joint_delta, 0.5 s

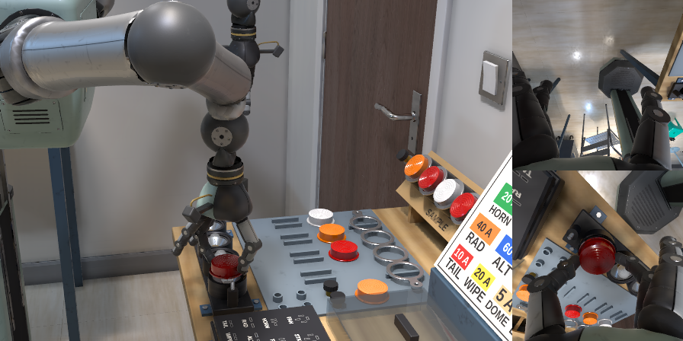R joints 113 53 -126 136 -68 -3 27, 367 -246 72, 0 0 -100, -78 63 0, 47, tips 0 -34 145, 23 89 140, 0 31 147, -23 89 140. L joints 136 55 -133 121 -75 20 -121, 447 318 194, 0 0 -100, 0 -100 0, 126, tips 0 76 145, 23 -100 131, 0 -74 147, -23 -100 131. Torso joints 757. Base. Camera 305 -1280 646, 10 92 -37, 99 -11 1

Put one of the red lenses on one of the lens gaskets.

R489499497495505489496485t500504499i500500500m500493498r500504497 Lt500500500i500497497r500497497 B500500500
